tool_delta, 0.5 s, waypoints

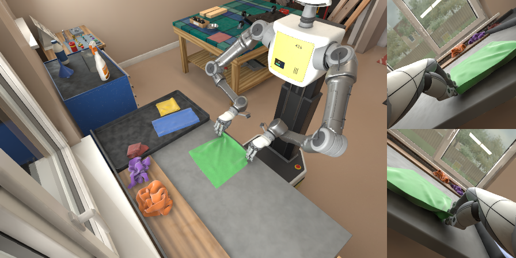R 92 1039 961, -38 88 -28, -71 -47 -53, 0, tips 17 43 135, 26 54 136, 6 52 135, -11 51 132. L 238 1038 768, -38 88 -28, 71 47 53, 0, tips 17 -43 135, 26 -51 135, 7 -50 135, -11 -51 132. Base. Camera 1061, -5 72 70, 100 7 0

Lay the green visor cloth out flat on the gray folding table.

R497485491500500500542t497477499i499525499m500527500r500525501 L496510493500500500542t497521499i499472500m500471501r500474501 B500500500
